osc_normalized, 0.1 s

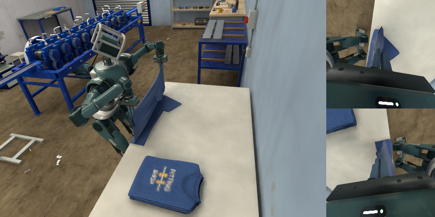R 308 -310 1060, 3 0 -100, -100 0 -3, 4. L 314 313 1059, 3 1 -100, 100 0 3, 4. Base. Camera 823 -1233 1817, -26 77 -58, 96 27 -7

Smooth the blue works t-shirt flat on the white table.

[0.012, -0.003, -0.007, 0.000, 0.000, 0.000, 0.99, -0.045, 0.001, -0.001, 0.000, 0.000, 0.000, 1.00, 0.000, 0.000, 0.000]
